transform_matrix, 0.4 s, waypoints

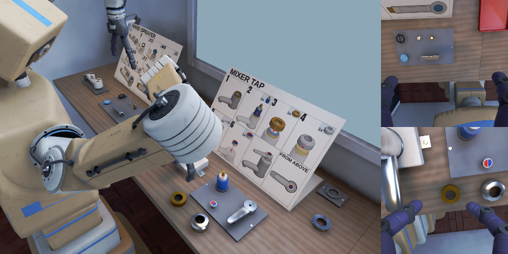R 299 -307 118, 0 0 -100, -18 -98 0, 60, tips 0 -39 146, 0 38 147. L 382 147 270, 0 0 -100, 0 -100 0, 126, tips 0 75 146, 0 -74 147. Base. Camera -17 -727 677, 50 61 -62, 77 -64 0
right matrix: 0.983 -0.183 0.001 0.299 -0.183 -0.983 0.003 -0.307 0.001 -0.004 -1.000 0.118; gripper: 0.060; thumb: 0.000 -0.039 0.146; index: 0.000 0.038 0.147
left matrix: 1.000 0.000 -0.003 0.382 0.000 -1.000 0.002 0.147 -0.003 -0.002 -1.000 0.270; gripper: 0.126; thumb: 0.000 0.075 0.146; index: 0.000 -0.074 0.147
base: 0.000 0.000 0.000

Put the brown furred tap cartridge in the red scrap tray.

right matrix: 0.905 -0.425 -0.001 0.332 -0.425 -0.905 0.006 -0.282 -0.003 -0.005 -1.000 0.159; gripper: 0.061; thumb: 0.000 -0.040 0.146; index: 0.000 0.039 0.147
left matrix: 1.000 -0.001 -0.002 0.382 -0.001 -1.000 0.001 0.148 -0.002 -0.001 -1.000 0.271
